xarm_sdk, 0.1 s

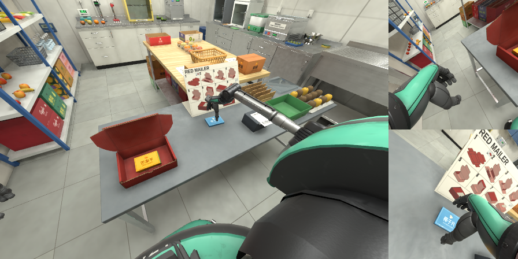R 565 -418 102, -2 -1 -100, 99 -11 -2, 91, tips 15 -6 124, 21 100 126, 4 100 125, -12 101 122, -27 98 106. L 411 371 182, -2 -19 -98, -100 0 2, 36, tips 15 -21 124, 21 -72 125, 4 -73 125, -13 -73 122, -27 -75 110. Base. Head -28 44. Camera 98 -38 590, 60 -33 -73, -46 -89 3
right.set_servo_cartesian([565.1, -418.3, 102.4, -178.8, 0.6, 83.5])
right.set_gripper_position(809)
right.move_thumb(14.8, -6.3, 124.1)
right.move_index(21.4, 100.3, 125.6)
right.move_middle(3.6, 100.0, 125.4)
right.move_ring(-12.3, 100.7, 121.8)
right.move_little(-27.5, 98.2, 105.5)
left.set_servo_cartesian([411.0, 371.1, 181.9, 178.9, -10.8, -89.9])
left.set_gripper_position(319)
left.move_thumb(14.7, -21.4, 124.2)
left.move_index(20.7, -72.2, 125.5)
left.move_middle(3.8, -72.8, 125.4)
left.move_ring(-12.9, -73.5, 121.6)
left.move_little(-27.3, -75.0, 109.6)
base.move(0.0, 0.0, 0.0)
head.move(-27.6, 43.8)

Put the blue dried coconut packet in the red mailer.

right.set_servo_cartesian([587.2, -455.8, 96.1, -178.2, 0.9, 83.0])
right.set_gripper_position(813)
right.move_thumb(14.7, -7.0, 124.4)
right.move_middle(3.6, 100.1, 125.3)
right.move_little(-27.7, 100.1, 105.1)
left.set_servo_cartesian([411.0, 371.2, 181.8, 178.9, -10.8, -89.9])
left.move_thumb(14.6, -21.4, 124.2)
left.move_middle(3.8, -72.3, 125.9)
left.move_ring(-13.6, -73.5, 121.5)
left.move_little(-27.3, -75.2, 109.6)
